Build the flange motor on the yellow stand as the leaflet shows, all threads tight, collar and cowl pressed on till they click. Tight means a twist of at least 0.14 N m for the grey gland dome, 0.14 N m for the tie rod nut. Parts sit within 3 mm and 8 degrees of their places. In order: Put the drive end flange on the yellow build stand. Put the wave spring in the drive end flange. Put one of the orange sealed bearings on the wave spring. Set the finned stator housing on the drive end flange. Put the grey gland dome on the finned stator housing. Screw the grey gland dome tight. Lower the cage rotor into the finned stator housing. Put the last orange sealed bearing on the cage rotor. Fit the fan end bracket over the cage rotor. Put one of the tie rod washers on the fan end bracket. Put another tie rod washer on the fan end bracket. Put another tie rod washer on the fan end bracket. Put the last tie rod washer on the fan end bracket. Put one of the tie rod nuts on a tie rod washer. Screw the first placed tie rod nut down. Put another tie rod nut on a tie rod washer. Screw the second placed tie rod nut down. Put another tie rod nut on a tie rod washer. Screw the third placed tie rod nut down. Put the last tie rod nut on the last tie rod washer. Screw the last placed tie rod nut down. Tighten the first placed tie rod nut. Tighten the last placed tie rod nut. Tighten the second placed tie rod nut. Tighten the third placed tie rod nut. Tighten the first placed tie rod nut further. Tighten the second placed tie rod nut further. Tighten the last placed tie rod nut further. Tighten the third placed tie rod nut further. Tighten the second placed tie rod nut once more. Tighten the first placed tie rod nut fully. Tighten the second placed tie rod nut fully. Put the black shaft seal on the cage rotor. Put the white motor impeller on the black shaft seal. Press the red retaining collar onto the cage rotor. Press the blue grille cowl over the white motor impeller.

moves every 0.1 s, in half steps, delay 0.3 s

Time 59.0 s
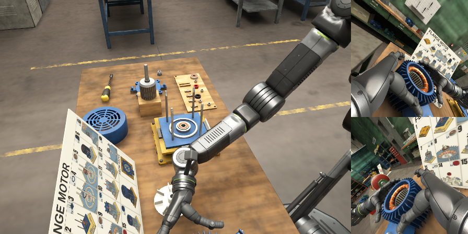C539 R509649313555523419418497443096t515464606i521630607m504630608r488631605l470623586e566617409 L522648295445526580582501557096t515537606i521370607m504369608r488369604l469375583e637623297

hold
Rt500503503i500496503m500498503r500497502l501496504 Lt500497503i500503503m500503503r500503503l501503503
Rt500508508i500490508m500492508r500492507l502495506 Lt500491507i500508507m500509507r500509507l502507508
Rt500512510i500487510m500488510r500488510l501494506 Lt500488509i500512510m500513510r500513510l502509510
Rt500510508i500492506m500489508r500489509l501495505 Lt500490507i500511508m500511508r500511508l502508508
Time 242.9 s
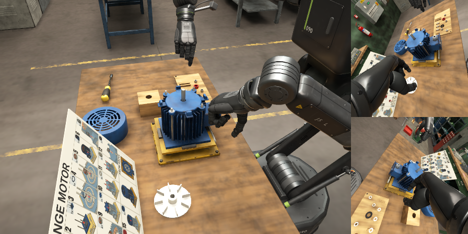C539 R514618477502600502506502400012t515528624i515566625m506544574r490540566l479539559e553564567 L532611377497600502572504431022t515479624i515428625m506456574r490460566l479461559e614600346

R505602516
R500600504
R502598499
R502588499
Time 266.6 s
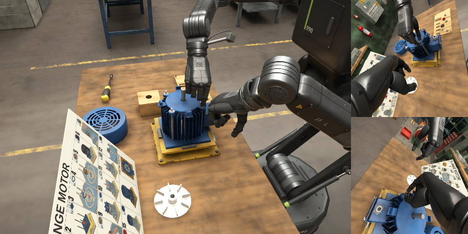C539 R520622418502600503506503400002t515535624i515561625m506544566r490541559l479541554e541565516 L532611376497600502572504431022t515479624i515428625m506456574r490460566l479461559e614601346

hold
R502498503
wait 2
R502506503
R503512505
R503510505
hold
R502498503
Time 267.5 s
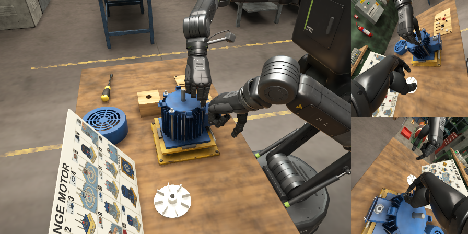C539 R520623418502600503506503400002t515535624i515561625m506544566r490541559l479541554e541565516 L532611376497600502572504431022t515479624i515428625m506456574r490460566l479461559e614601346

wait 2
Rt501503499i501496499
Rt500501500i500499500
Rt500499500i500501500
Rt500499500i500501500
Rt500498500i500502500
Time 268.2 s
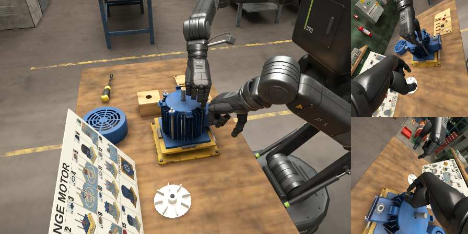C539 R520625418502600503506503400003t515535624i516561625m506544566r490541559l479541554e541566516 L532611376497600502572504431022t515479624i515428625m506456574r490460566l479461559e614601346

Rt500498500i499503500
Rt500497500
Rt500497500m500500502r500500502l500500502
Rt500497500i500501500r500499505
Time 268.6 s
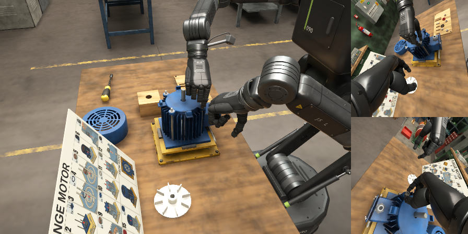C539 R520625418502600503506503400006t515533624i516563626m506544566r490541559l479541554e541566516 L532611376497600502572504431022t515479624i515428625m506456574r490460566l479461559e614601346

Rm500500502
Rm500500502r500499504l500500502
Rm500500502
Rm500500502r500500502l500500502
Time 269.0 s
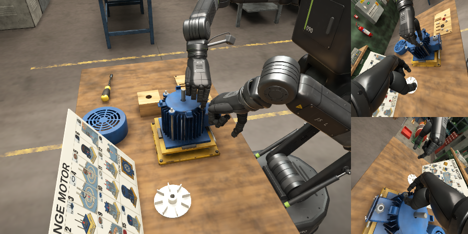C539 R520625418502600503506503400010t514530624i515565626m507544568r490541561l478541555e541566516 L532611376497600502572504431022t515479624i515428625m506456574r490460566l479461559e614601346

Rm500500502l501498503
Rm500500502
Rm500500502
Rm500500502
Rm500500502
Rm500500502
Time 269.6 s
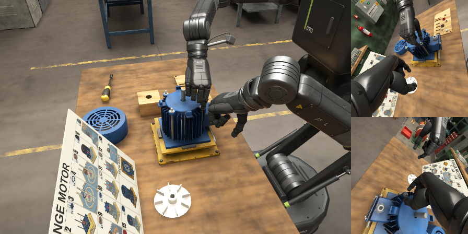C539 R520625418502600503506503400011t514529624i515566626m507543571r490540566l479539560e541566516 L532611376497600502572504431022t515479624i515428625m506456574r490460566l479461559e614601346

R502494503
R500478512
R500460523
R497458548
R499468570e501480566
R497484587e503488577
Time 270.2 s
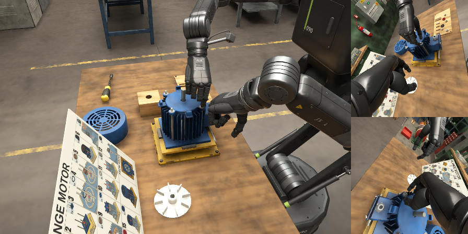C539 R520621420502600503506503400011t514529624i515566626m507543574r490540566l479539560e541564518 L532611376497600502572504431022t515479624i515428625m506456574r490460566l479461559e614601346

R497496592e506498579
R492504599e510506582
R489506605e517510590
R489512622e526516601
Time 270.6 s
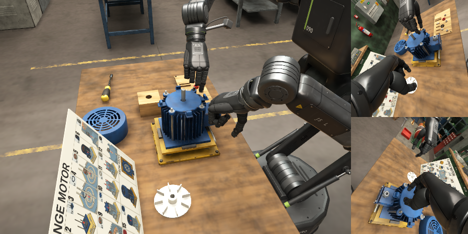C539 R519617436502600503506502400011t514529624i515566626m507543574r490540566l479539560e542562534 L532611377497600502572504431022t515479624i515428625m506456574r490460566l479461559e614601346

R492514638t501499501e536518611
R491514644e546514608
R486512644t500499500e549518597
R486516644e556516593
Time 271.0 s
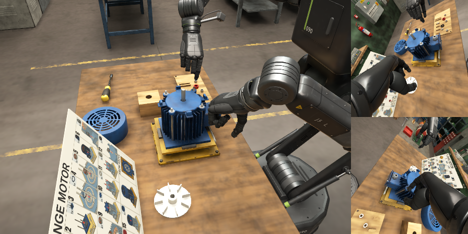C539 R517619456502600503506502400011t514529624i515566626m507543574r490540566l479539560e545563548 L532611376497600503572504431022t515479624i515428625m506456574r490460566l479461559e614601346

R491530637i500501500e557522583
R495544616e550520563
R497568594
R497592566
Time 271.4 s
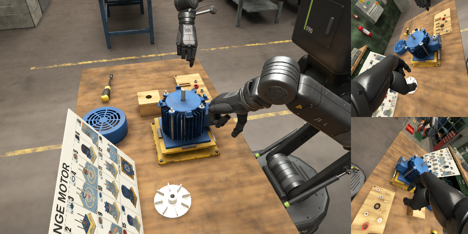C539 R514624489502600502506502400012t515528624i515566626m507543574r490540566l479539560e558568574 L532611377497600502572504431022t515479624i515428625m506456574r490460566l479461559e614601346

R496606541
R497608518
R499598505e491536484
R502580499
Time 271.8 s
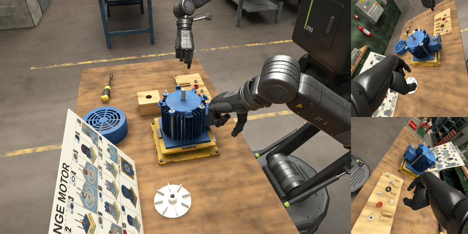C539 R513641504503600502506502400012t515528624i515567626m507543574r490540566l479539560e564575580 L532611377497600502572504431022t515479624i515428625m506456574r490460566l479461559e614601346

R504556500
R504528500
R503508501
hold
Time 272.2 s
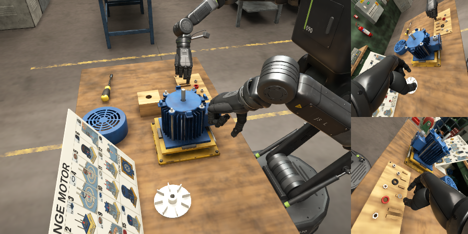C539 R512658505503600503506503400012t515528624i515567626m507543574r490540566l479539560e562581578 L532611377497600502572504431022t515479624i515428625m506456574r490460566l479461559e614601346

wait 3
R502498499
hold
hold
R500498500
hold
hold
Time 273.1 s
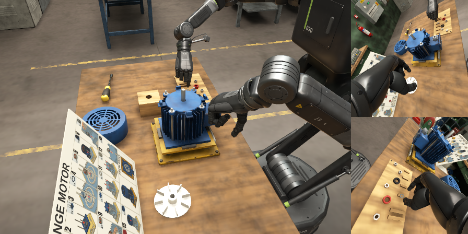C539 R513660504502600503506503400012t515528624i515567626m507543574r490540566l479539560e562583577 L532611377497600502572504431022t515479624i515428625m506456574r490460566l479461559e614601346

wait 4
R505512501
R508526502
R505536501
R502538499
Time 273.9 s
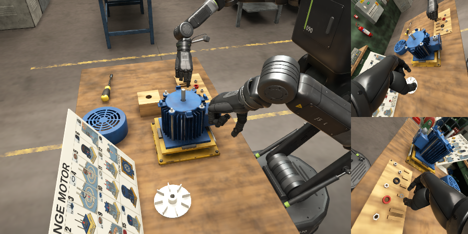C539 R513661504502600503506503400012t515528624i515567626m507543574r490540566l479539560e562583577 L532611377497600502572504431022t515479624i515428625m506456574r490460566l479461559e614601346

R502530499
R503520501
R501508502
hold
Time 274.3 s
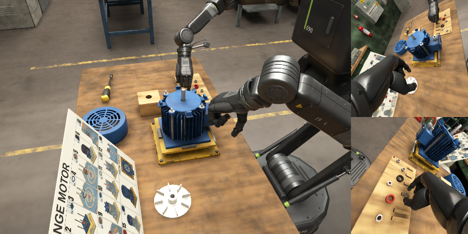C539 R513668504503600503506503400012t515528624i515567626m507543574r490540566l479539560e562586576 L532611377497600502572504431022t515479624i515428625m506456574r490460566l479461559e614601346

hold
hold
hold
Rt500503500i500496500
Rt500505500i500494500
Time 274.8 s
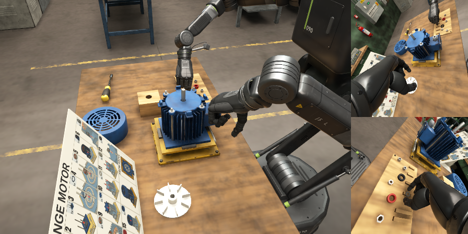C539 R513670504502600503506502400012t515528624i515566626m507543574r490540566l479539560e562588575 L532611377497600502572504431022t515479624i515428625m506456574r490460566l479461559e614601346

hold
Rt500504500i501494499
R503502501t500502500i500497499
Rt501503499i501494498m500500499r500500499l500500499
Rt501505498i501493498m500500497r500500497l500500497
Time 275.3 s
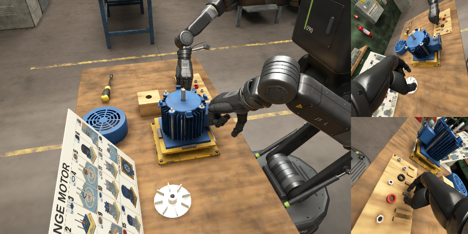C539 R513669504502600502506502400007t515531624i515563626m507543574r490540566l479539560e562588575 L532611377497600502572504431022t515479624i515428625m506456574r490460566l479461559e614601346

Ri501494499
Rm500500497r500500497l500500497
Rm500500497r500500497l500500498
hold
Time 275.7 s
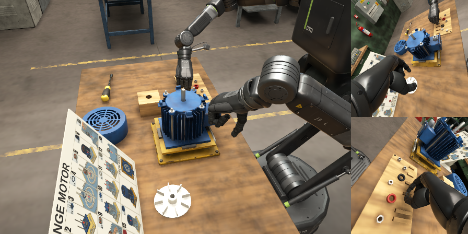C539 R513670504502600503506503400004t515533624i516559625m507543573r491540565l479539559e562588575 L532611377497600502572504431022t515479624i515428625m506456574r490460566l479461559e614601346

Rm500500497r499501498l500501498
hold
R503498501
R503486501m500500499r500501499
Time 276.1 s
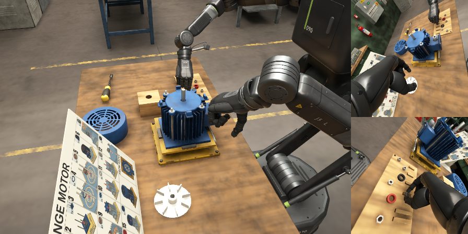C539 R513670504502600503506502400003t515533624i516559625m507544568r490541560l479540555e562588575 L532611377497600502572504431022t515479624i515428625m506456574r490460566l479461559e614601346

R503474501e499482505
R503466501e500478507
R503468501
R503478501
hold
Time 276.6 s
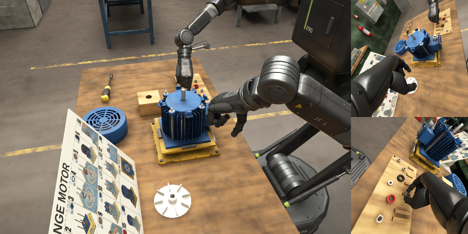C539 R513667504502600503506503400003t515533624i516559625m507544567r490541559l478540554e562585576 L532611377497600502572504431022t515479624i515428625m506456574r490460566l479461559e614601346

hold
hold
R501480490
R501460478
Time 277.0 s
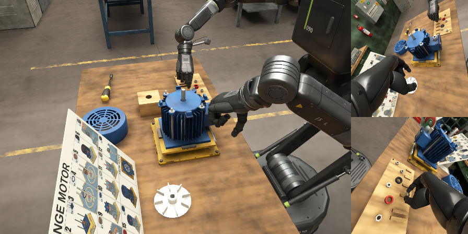C539 R513663504502600503506503400003t515533624i516559625m507544567r490542559l478540554e562584577 L532611377497600502572504431022t515479624i515428625m506456574r490460566l479461559e614601346

R500446461
R502444448
R503444441
R504448442e477476476
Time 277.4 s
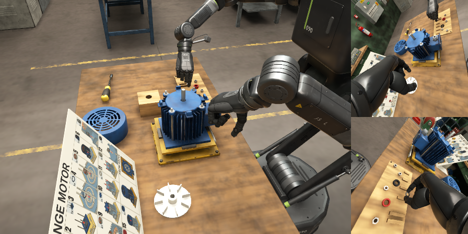C539 R513657500502600503506503400003t515533624i516559625m507544567r490542559l478540554e561582576 L532611377497600502572504431022t515479624i515428625m506456574r490460566l479461559e614601346

R505448440e474472471
R504448435e474476467
R501436418e467472454
R501424405e462464441
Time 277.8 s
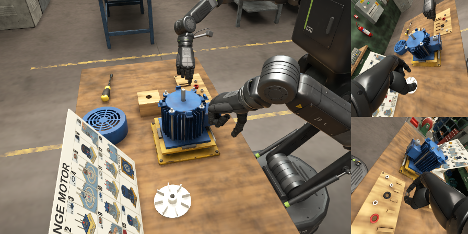C539 R514647488502600503506503400003t515533624i516559625m507544567r490542559l478540554e556577571 L532611377497600502572504431022t515479624i515428625m506456574r490460566l479461559e614601346

R503416397e461462432
R506422402e468462436
R509438419e475468441
R506452434e481476451
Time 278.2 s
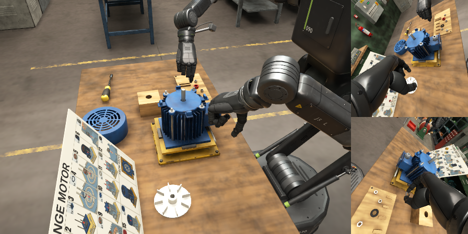C539 R514634472502600503506503400003t515533624i516559625m507544567r490542559l478540554e551572563 L532611377497600502572503431022t515479624i515428625m506456574r490460566l479461559e614601346

R504458442e485480453
R504470442e484486449
R500468440e486482443
R498486441
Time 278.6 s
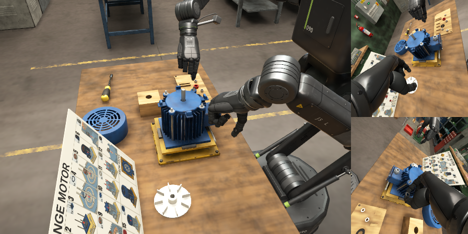C539 R515622454503600503506503400003t515533624i516559625m507544567r490542559l478540554e545565548 L532612376497600502572503431022t515479624i515428625m506456574r490460566l479461559e614601346

R500510461
R503530482
R504526500
R502510503
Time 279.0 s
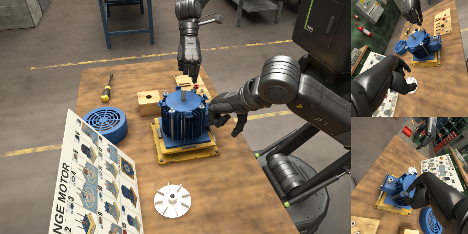C539 R515618443503600503506503400003t515533624i516559625m507544567r490542559l478540554e543562540 L532611376497600502572504431022t515479624i515428625m506456574r490460566l479461559e614600346

hold
hold
hold
hold
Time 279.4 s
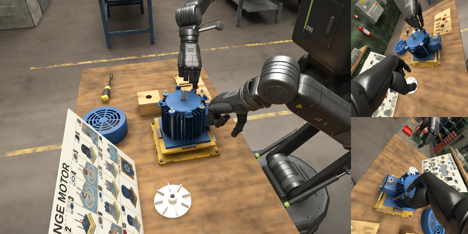C539 R515623442502600503506503400003t515533624i516559625m507544567r490542559l478540554e542565538 L532611377497600502572504431022t515479624i515428625m506456574r490460566l479461559e614600346

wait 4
R502498503
hold
hold
R502498503
hold
hold
